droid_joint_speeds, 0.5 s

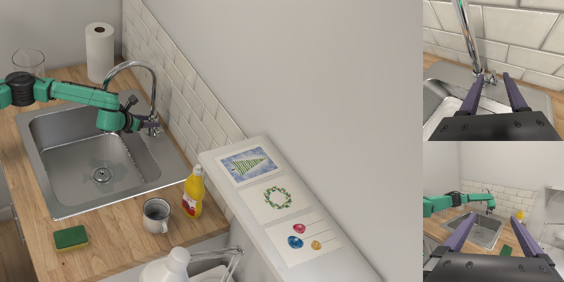R joints 25 40 0 144 -91 58 -6, 319 12 1279, 39 92 -7, 92 -38 4, 80. L joints 76 65 -72 60 -152 64 77, 573 613 1040, 37 77 -52, 92 -38 9, 44. Torso joints 804. Camera 1007 -629 2261, -12 71 -70, 95 29 13

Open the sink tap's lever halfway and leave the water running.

[0.01, 0.00, -0.01, -0.01, 0.00, 0.00, 0.00, 0.00, -0.02, 0.26, 0.05, 0.73, 0.30, 0.53, 0.12, 0.45, 0.000]
